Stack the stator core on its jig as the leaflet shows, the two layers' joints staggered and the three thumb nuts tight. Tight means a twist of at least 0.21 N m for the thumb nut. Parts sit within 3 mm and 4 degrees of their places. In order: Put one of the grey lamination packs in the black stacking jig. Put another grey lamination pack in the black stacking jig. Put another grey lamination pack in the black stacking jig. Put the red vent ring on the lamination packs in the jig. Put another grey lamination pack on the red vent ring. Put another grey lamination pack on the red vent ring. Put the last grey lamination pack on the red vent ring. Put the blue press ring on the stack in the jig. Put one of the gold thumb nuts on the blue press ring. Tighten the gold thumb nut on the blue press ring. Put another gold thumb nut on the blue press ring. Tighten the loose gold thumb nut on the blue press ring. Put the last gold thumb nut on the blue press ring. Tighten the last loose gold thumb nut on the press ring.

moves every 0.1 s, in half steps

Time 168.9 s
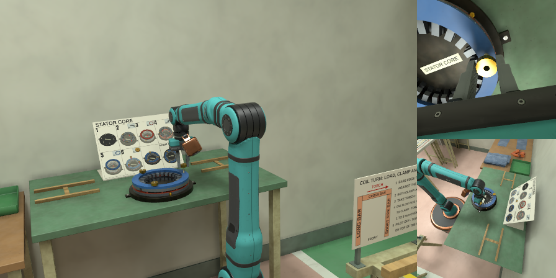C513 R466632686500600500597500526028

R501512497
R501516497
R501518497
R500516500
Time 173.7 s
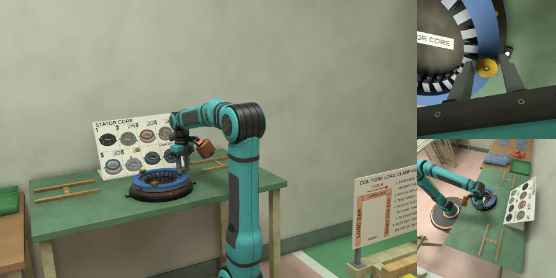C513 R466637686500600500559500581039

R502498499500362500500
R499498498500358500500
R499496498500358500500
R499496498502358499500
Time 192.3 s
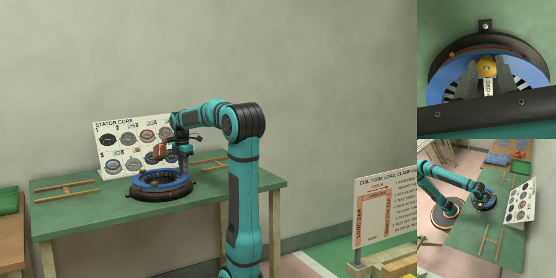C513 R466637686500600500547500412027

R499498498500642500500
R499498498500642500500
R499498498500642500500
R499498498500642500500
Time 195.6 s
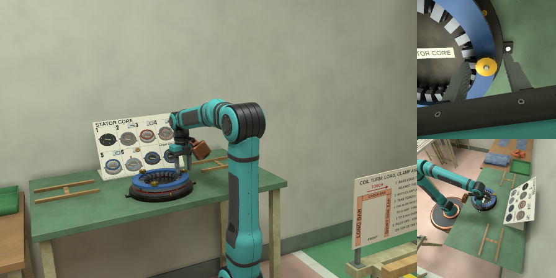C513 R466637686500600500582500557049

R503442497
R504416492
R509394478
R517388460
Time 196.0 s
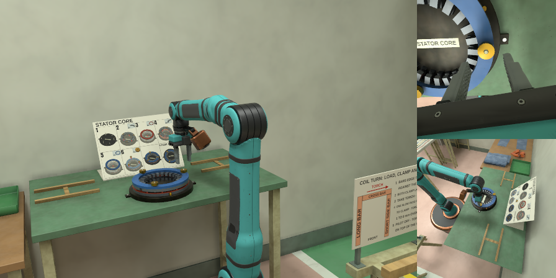C513 R467626685500600500582500557049

R527396441
R530412433
R529434440
R520456456
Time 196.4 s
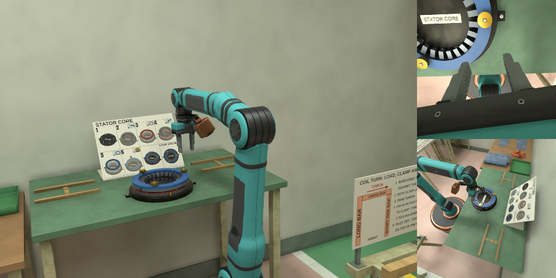C513 R472609674500600501582500557049

R512476474
hold
hold
hold
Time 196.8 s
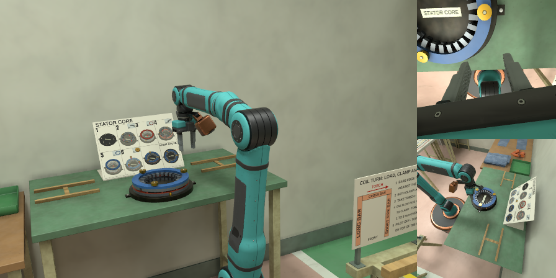C513 R472608672500600500582500557049

hold
hold
hold
hold
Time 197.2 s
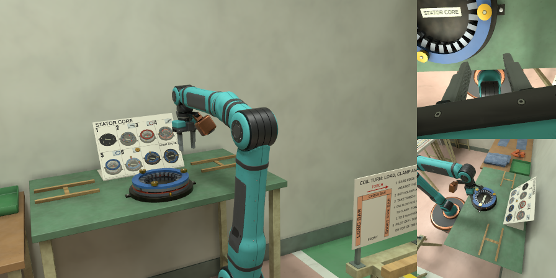C513 R472608672500600500582500557049

hold
hold
hold
hold
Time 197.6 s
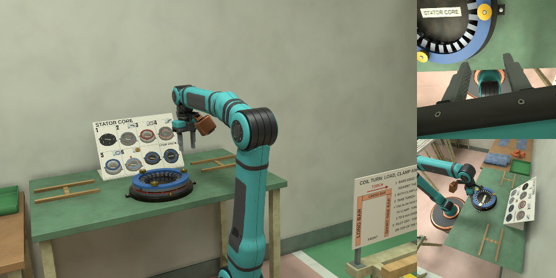C513 R472608672500600500582500557049

done
